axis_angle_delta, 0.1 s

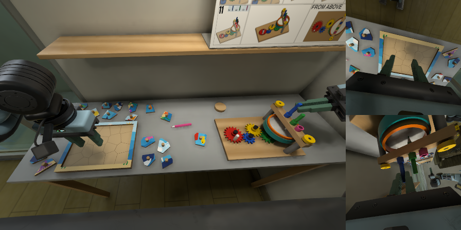R 474 -456 922, 27 83 -49, -95 31 0, 11. L 393 238 892, 0 0 -100, 0 100 0, 45. Base. Head -3 52. Camera 211 -4 1237, 62 -3 -78, -5 -100 0

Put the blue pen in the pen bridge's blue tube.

right position: 0.0 0.0 -0.5; rotation: -0.98 0.14 -0.11 0.1; gripper: 0.0
left position: 0.0 0.0 0.0
base: 0.0 0.0 0.0
head: -0.1 0.0
